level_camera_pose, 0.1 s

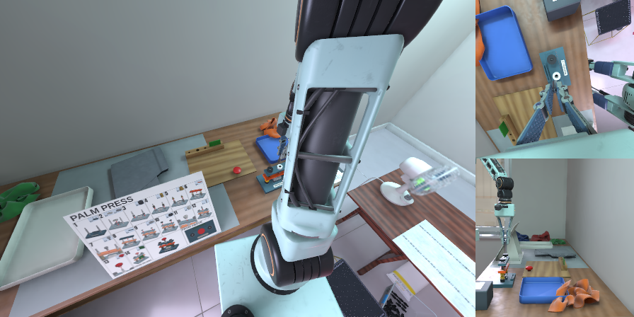R 192 518 451, -1 100 0, 40 0 -92, 11. Base. Camera 736, 0 78 63, 100 0 0
R548630363499600500540500408011 B500500500

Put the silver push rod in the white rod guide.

R550633362500600500540500408000
